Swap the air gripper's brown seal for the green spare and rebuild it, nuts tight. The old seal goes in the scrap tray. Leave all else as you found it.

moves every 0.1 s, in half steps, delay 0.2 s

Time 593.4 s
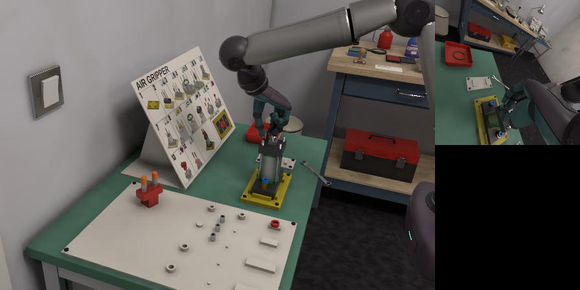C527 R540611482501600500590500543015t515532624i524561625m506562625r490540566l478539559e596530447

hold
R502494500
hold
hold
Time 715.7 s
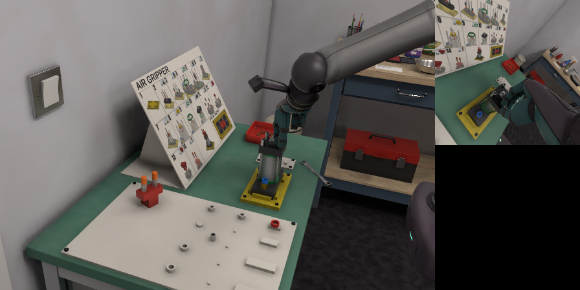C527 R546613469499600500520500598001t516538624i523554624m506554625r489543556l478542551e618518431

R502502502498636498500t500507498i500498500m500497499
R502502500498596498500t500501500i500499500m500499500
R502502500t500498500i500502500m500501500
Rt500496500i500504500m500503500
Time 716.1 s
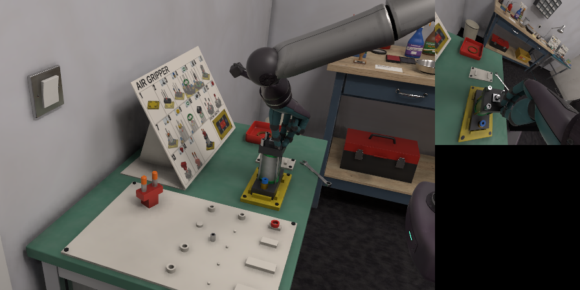C527 R546613469500600501583500556002t516538624i523555625m506555625r489543556l478542551e602525432

Rt500496500i500505500m500504500
Rm500503500
hold
Rt500499500m500502500r500499502l500499501
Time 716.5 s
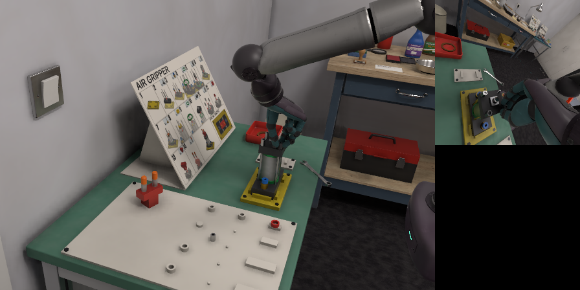C527 R546613469500600500590500543009t516534624i524559625m506558625r489543556l478542551e600526433

Rm500502500r500498506l501498505
Ri500501501m500502500r500499504l500499504
Rr500498506l501499506
Rt499499500m500501500r500499505
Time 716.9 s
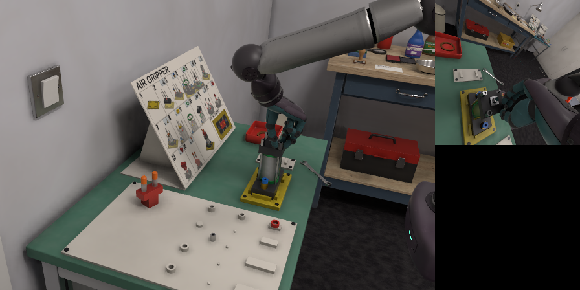C527 R546613469500600500590500543012t516533624i524560625m506560625r490541560l478540554e600526433

Rr501498503l501499504
Rr500500502
Rr500500501
R502496502500496500500i500501500
R502486502500480502500r500500501
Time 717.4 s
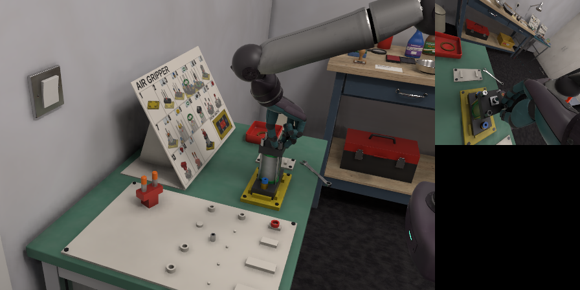C527 R546613469500600500590500543014t515532624i524561626m506561625r490540565l479539559e600526433

R504478502500454502500
R504474501500418502500
R504476501500388500500
R504482499500368500500
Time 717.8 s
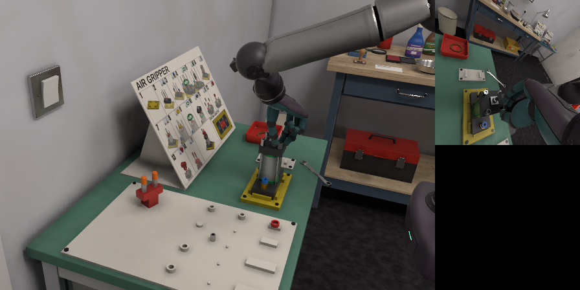C527 R546611469500600500580501561014t515532624i524562626m506561625r490540566l479539559e605523432

R504488499502360500500
R504494501502356500500
R504498501502356500500
R504498501502358500500
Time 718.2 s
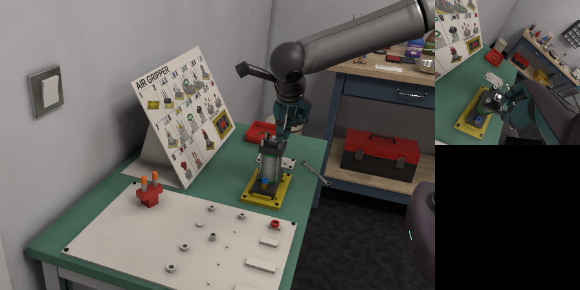C527 R546609469500600499518501598014t515532624i524562626m506561625r490540566l479539559e623517431

R504498499502366502500
R504498499502384502500
R504498501502402502500
R504498502502416502500
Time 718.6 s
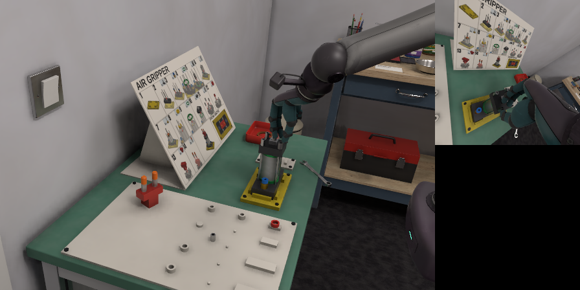C527 R547609469501600499447501585014t515532624i524562626m506561625r490540566l479539559e639515431

R501498504499424504500
R501498504499430504500
R501496506501434504500
R501496506502436502500
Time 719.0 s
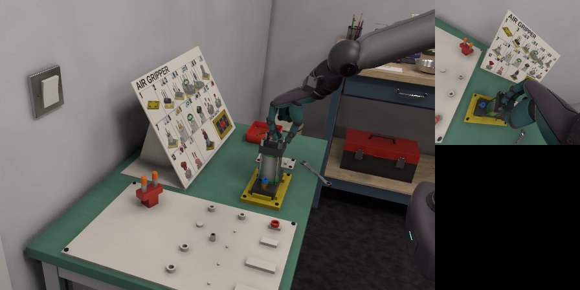C527 R547609469501600499416501554014t515532624i524562626m506561625r490540566l479539559e644515430

R501496504502436502500
R500498502500432502500
R500498502500430502500
R498498502500422502500
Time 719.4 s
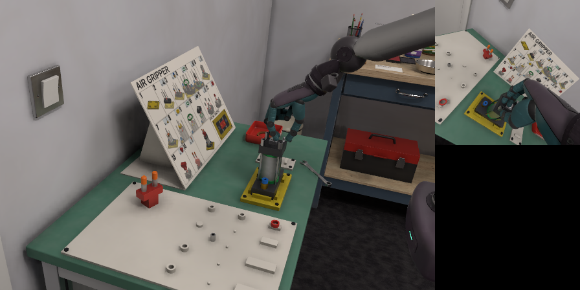C527 R547609469501600500402501522014t515532624i524562626m506561625r490540566l479539559e643515430

R498496502500404502500
R498496502499384504500
R498496502499370504500
R498500502499362504500
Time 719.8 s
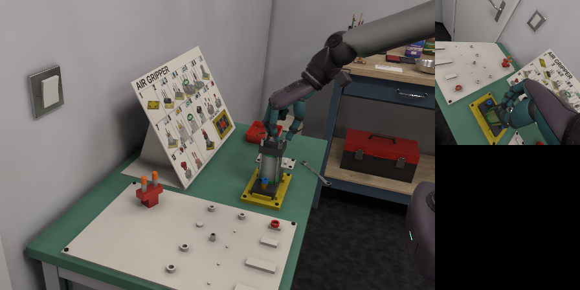C527 R547609469502600500404502473014t515532624i524562626m506561625r490540566l479539559e633515433

R500508502498358502500
R502518500498360500500
R504526502498376500500
R504526501498400500500
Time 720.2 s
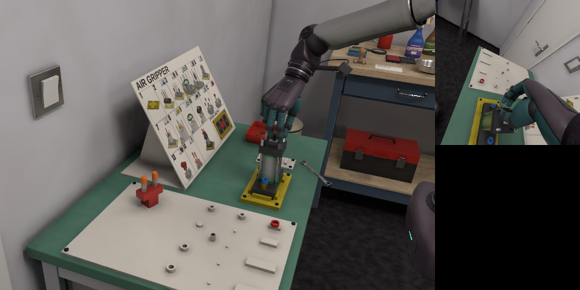C527 R546610469500600501449501414014t515532624i524562626m506561625r490540566l479539559e616519441

R504518501498436500500
R504508501498466498500
hold
R502502500
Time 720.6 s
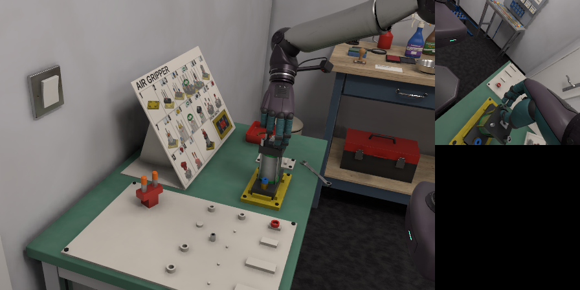C527 R546613470499600500490500401014t515533624i524562626m506561625r490540566l479539559e607524447

hold
hold
hold
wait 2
R500500498
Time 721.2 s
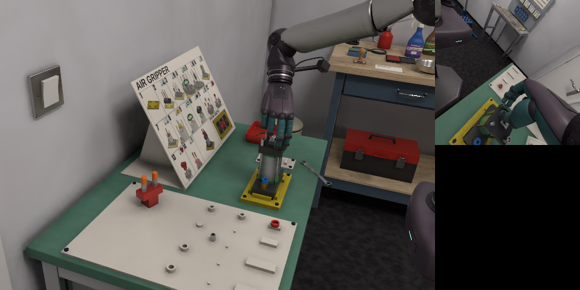C527 R546613470500600500492500400014t515532624i524562626m506561625r490540566l479539559e606524447

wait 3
Rt499502500i500496500m500497500
R502498500t499505500i500494500m500495500
Ri500494500m500495500
Rt499505500i500493500m500495500
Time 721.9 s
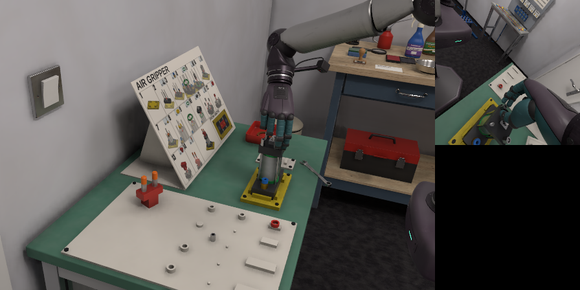C527 R546613469500600500492500400012t516533624i524560626m506560625r490540566l479539559e606524447

Rt500499500i500498499m500495500
Rt500499500m500495500
Rt500504499i499495498m500499499
Rt501509497i499492498m500498498r500500498l500500499
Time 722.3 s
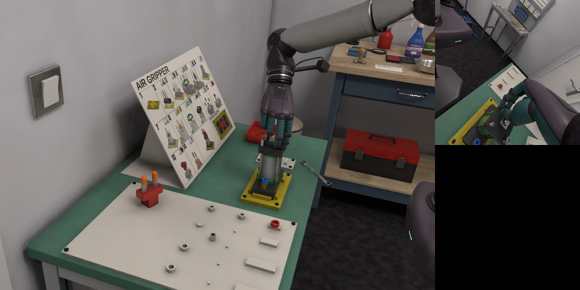C527 R546613469500600500492500400005t515536625i524556626m506554626r490540566l479539559e606524447

Rt501511497i498491498r500500497l501500497
R502498500500532502500t501509497i498493498
R502498500500578502500t501508498r500500497
R504498501500616502500r500500497l501500497
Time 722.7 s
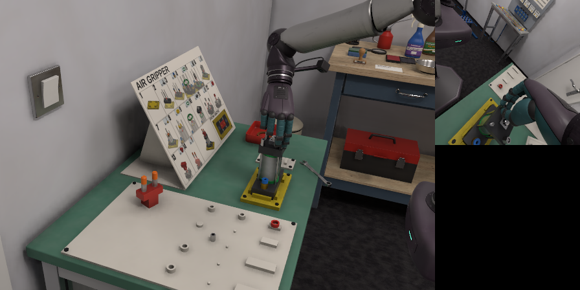C527 R546613469500600500491500400001t515537624i524554626m506553625r490540564l479539558e606524447

R504498501500638502500
R502498500500638502500r500500497
R502498500500632502500t502510497i498493498m499497499r500501497l500501498
R502498500498616502500t502511496i498493497
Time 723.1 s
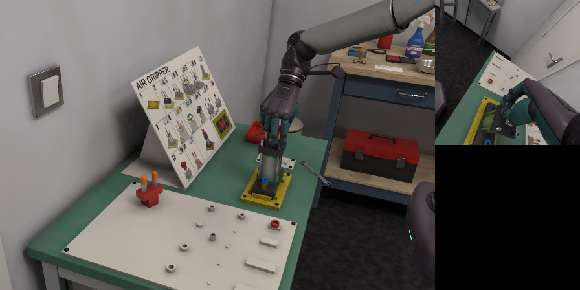C527 R546613469500600500436500423002t515537624i524554626m506553625r490540561l479539554e620518440

R504498501500600502500t502512496i498493497r500501498l500501498
R502498500500584502500r500501498
R502498500500572502500l500501499
R500498500500564502500t502509497i499494498m500499499
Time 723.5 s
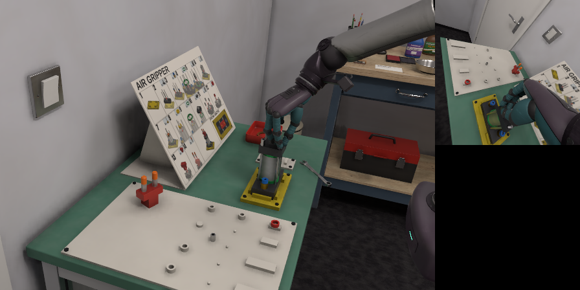C527 R547613469500600500403500476000t514537624i524553626m506552625r490541558l479540552e633515433

R502498500500560500500t502508497i499495498r499501499
R500500500500558500500l500501500
R500500500500558500500t503508498r499502499
R500498500500556502500
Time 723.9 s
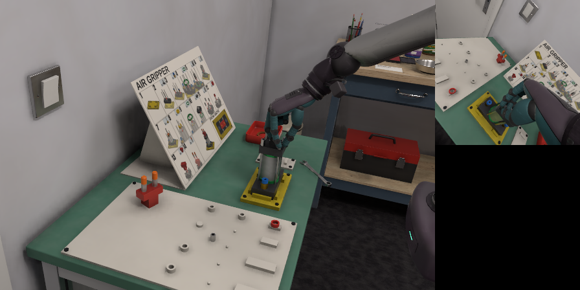C527 R547613469500600500401500512000t514538624i524553625m506553624r490542557l479541552e639515431

R500498500500554502500
R500498500500554502500
R500498500500556500500
R500498500500558500500m500499500
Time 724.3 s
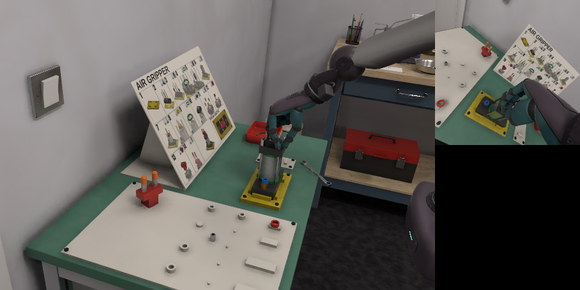C527 R547613469500600500409500541000t514538624i524553625m506553624r490543556l478542551e642515430

R500500502500558502500t503509497
R499500504500560502500t504510497i499496499m500496498
R499502504500562502500t504511496m499495497l500500499
R499504504498570500500
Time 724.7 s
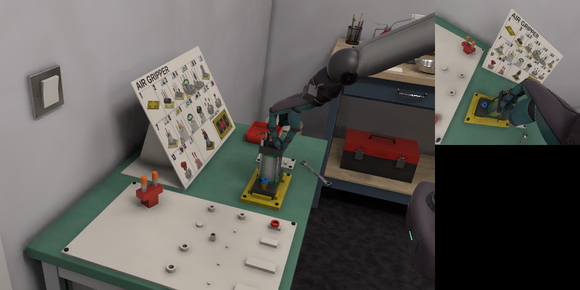C527 R547613468500600500424500566000t514538624i524550624m507556626r490543556l478542551e641515430

R501506504498576500500m499494497
R503506504498590498500t500507498i499498499
R503508504498604498500
R501504504498620498500t497507498m499491495e395516483
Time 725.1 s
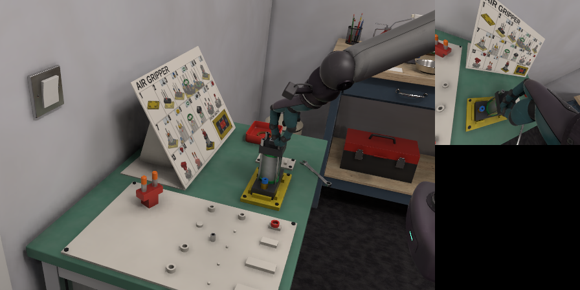C527 R546612468499600501453499588000t518541623i523548624m506557626r490543556l478542551e635515430

R504504502498634500500
R504504501498644500500
R504504501498650498500
R504504499496652498500
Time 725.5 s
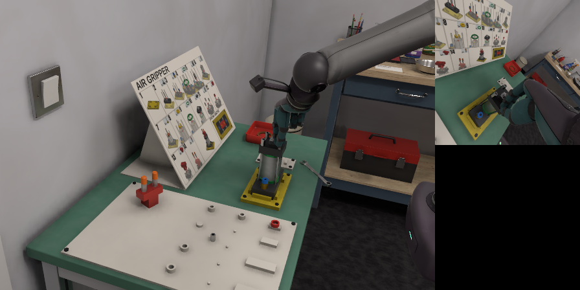C527 R546613469498600500516500599000t518540624i522547624m506556626r490543556l478542551e619518428

R504506499496652498500
R504504499496652498500t496507497i501500500m500492496
R502504498496652498500
R501504496496624498500
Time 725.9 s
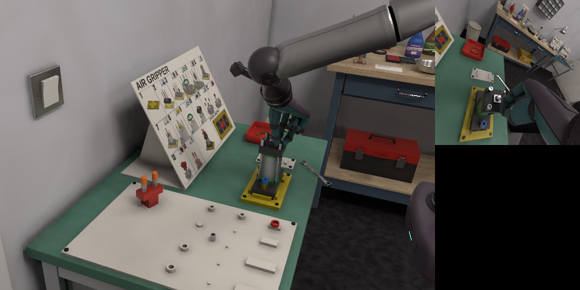C527 R546613470498600501584501555000t518540624i522547624m506556626r490543556l478542551e600525428

R501504496496578499500
R501504496496538499500t495507498i499500500m500493497
hold
Rm499491496
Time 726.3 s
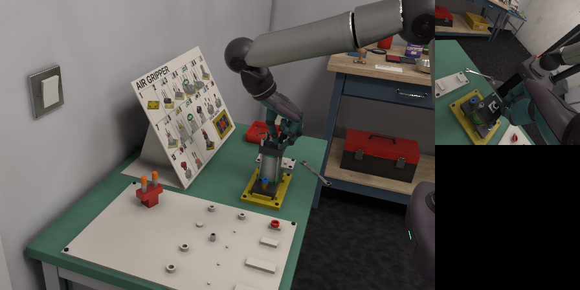C527 R546613470500600502600501496000t517540623i523547624m506557626r490543556l478542551e592530431

hold
hold
hold
R502498500500500500500
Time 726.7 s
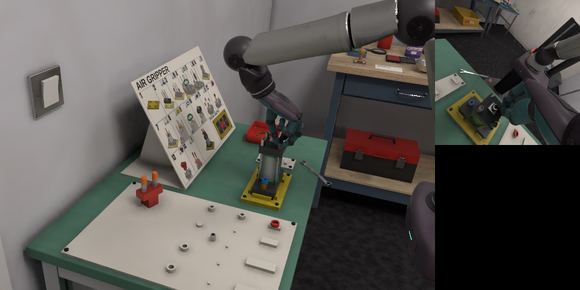C527 R546613470500600501600500492000t516540624i523548624m506557626r490543556l478542551e592531431

Rt495506498
hold
hold
R502498500500500500500
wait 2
R502500500
Rt496504498
Rt498501499i500501500m500496498
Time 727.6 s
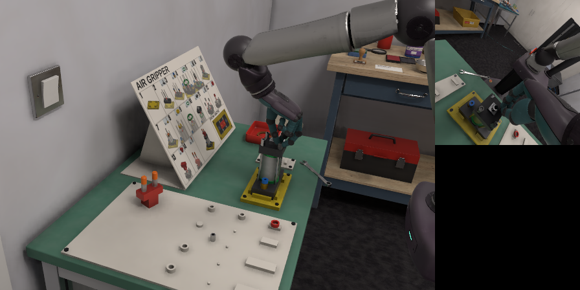C527 R546612470500600502600500492000t516539624i522548624m506558626r490543556l478542551e592531431

Rt499498500i501502500m500501500
Rt499496500i501504501m500503500
Rt499494500i501506501m500505500
Rt500493500i501510501m500505499r500499502l500499501
Rt500496500i501511501m500502499r500498506l501498505
Ri500509501m500500499r500499504l501498504
Ri500504501m500498500r500499506l501499506
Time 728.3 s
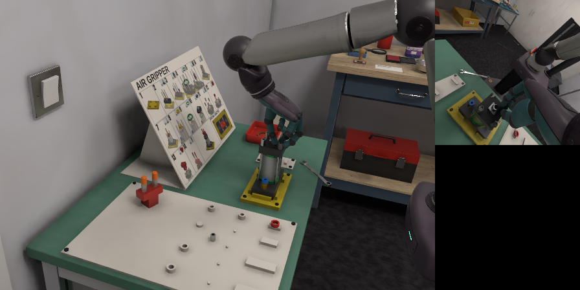C527 R546612470500600502600500492012t515533624i524556624m506563626r490543557l478541551e591531431

Rr500499505
Rt500500501l500500504
hold
Rr500500501
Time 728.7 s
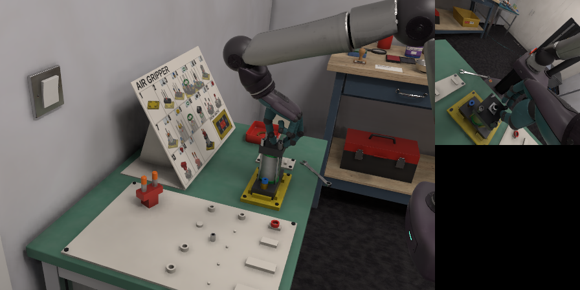C527 R546612470500600502600500492015t515532624i524562626m506561625r490541564l479540558e591531431

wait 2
R502488498496500501500
R502478496
R502468496
R502466498
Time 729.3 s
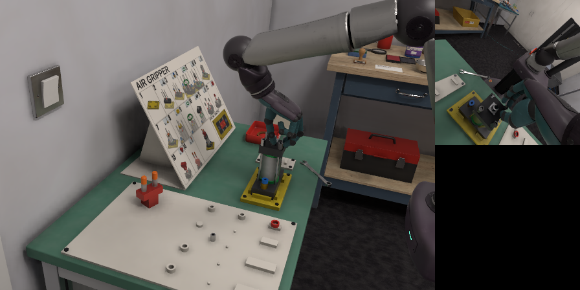C527 R546612470500600501600500492015t515532625i524562626m506561625r490541566l478540559e592530431

R502474500
R502484500
hold
hold
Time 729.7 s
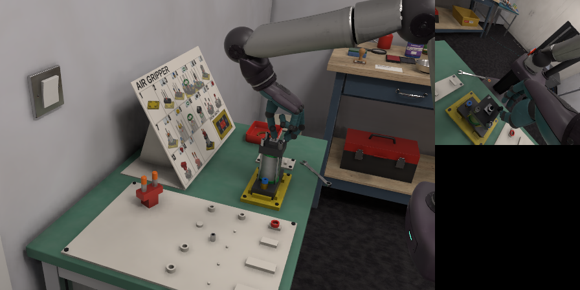C527 R546607469500600500600500492015t515532625i524562626m506561625r490541566l478540559e593529431

hold
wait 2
R502498500500484500500t500499500i500501500m501502500
R500498498500466500500
R497496494500436500500
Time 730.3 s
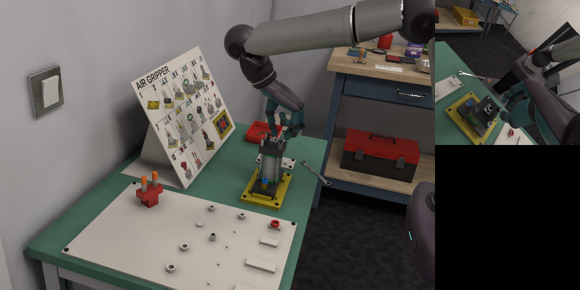C527 R546607469500600500600500492015t515532625i524562626m506561625r490541566l478540559e593529431

R495494489500412500500
R494490487500390500500
R492490487502376500500
R490490487502368500500
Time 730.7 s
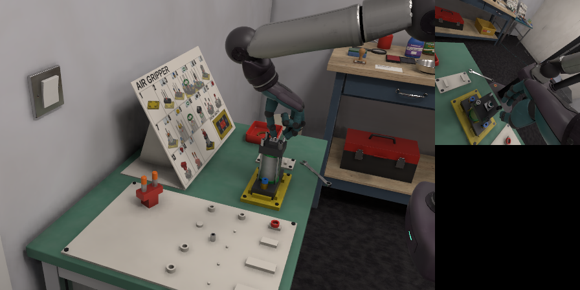C527 R545606468500600500596501527017t515531625i524563626m507563625r490541566l478540559e599526428

R488490486502366500500
R488492486502364500500
R487492488502364500500
R485492488502362500500
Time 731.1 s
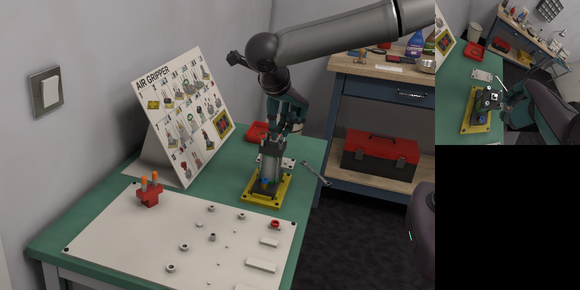C527 R543605466500600499555501583017t515531625i524563626m507563625r490541566l478540559e613520426

R482492486502362500500
R479494487502362502500
R477496487500366502500
R479496491502380502500
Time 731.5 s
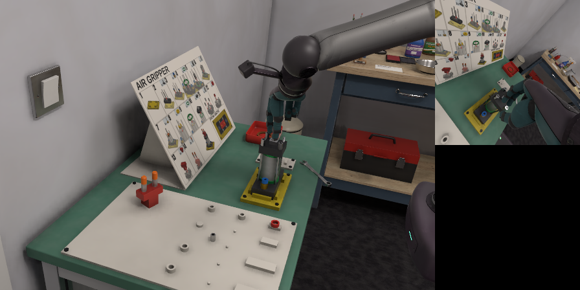C527 R540604464501600499483501599017t515531625i524563626m507563625r490541566l478540559e630516429

R481496493502396502500
R482496496501406504500
R482498498499416504500
R484498498499422504500
